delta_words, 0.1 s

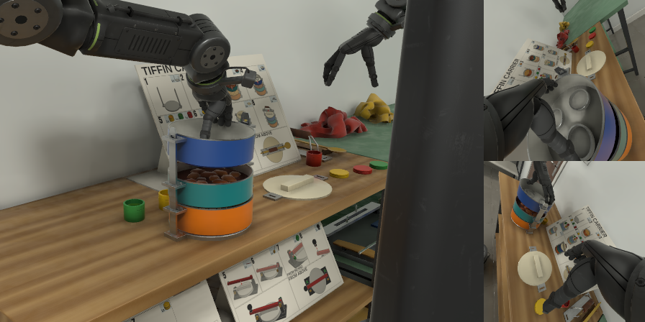R 241 171 1157, 0 100 0, -100 0 2, 81, tips 13 -10 103, 18 89 104, 3 89 105, -11 90 102, -24 88 86. L -37 246 932, -6 100 4, -20 2 -98, 81, tips 3 24 92, 17 -110 90, 3 -111 91, -10 -111 88, -26 -105 69. Base. Camera 414, 1 29 96, 100 -3 0

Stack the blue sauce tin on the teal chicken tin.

L down 2 tipaway 0t508525472i505487487m500498499r494487487l500500500 B500500500
